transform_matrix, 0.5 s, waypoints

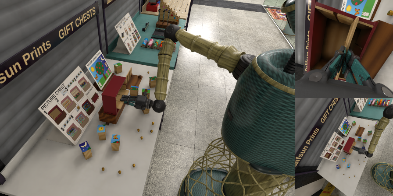R 733 -300 134, 97 -22 -1, -1 0 -100, 4. Base. Camera 621 647 987, -3 -75 -66, -100 0 5
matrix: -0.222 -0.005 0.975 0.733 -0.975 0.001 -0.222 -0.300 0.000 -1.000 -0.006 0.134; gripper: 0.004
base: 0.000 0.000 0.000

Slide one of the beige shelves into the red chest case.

matrix: -0.222 -0.002 0.975 0.745 -0.975 0.001 -0.222 -0.303 0.000 -1.000 -0.002 0.135; gripper: 0.000
